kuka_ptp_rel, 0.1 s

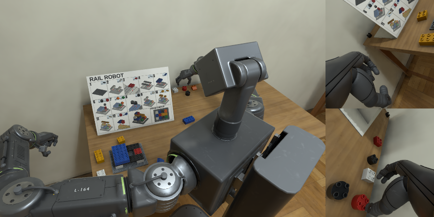R joints 74 60 -78 52 116 -53 -80, 622 -482 63, 26 -19 -95, 60 80 0, 53, tips 13 6 104, 20 72 105, 5 71 105, -8 33 56, -18 32 50. L joints 96 64 -106 76 123 -53 -51, 573 363 100, 0 0 -100, -64 77 0, 16, tips 14 -20 91, 14 -59 92, 5 -37 63, -8 -34 55, -18 -33 50. Torso joints 636. Base. Camera -109 395 789, 55 -53 -64, -67 -75 4

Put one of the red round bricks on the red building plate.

R: PTP_REL {A1 1.57, A2 0.03, A3 -2.97, A4 -0.39, A5 2.09, A6 0.52, A7 -0.76}
R: GRIP(44.4)
R: SET_thumb({thumb_x 0.0, thumb_y 7.1, thumb_z -0.4})
R: SET_index({index_x -0.5, index_y -3.0, index_z 0.0})
R: SET_middle({middle_x 0.0, middle_y -2.9, middle_z -0.5})
R: SET_ring({ring_x 0.0, ring_y 0.0, ring_z -0.9})
R: SET_little({little_x -0.5, little_y 0.6, little_z -1.4})
L: PTP_REL {A1 0.07, A2 0.02, A3 0.01, A4 0.01, A5 -0.01, A6 -0.07, A7 0.04}
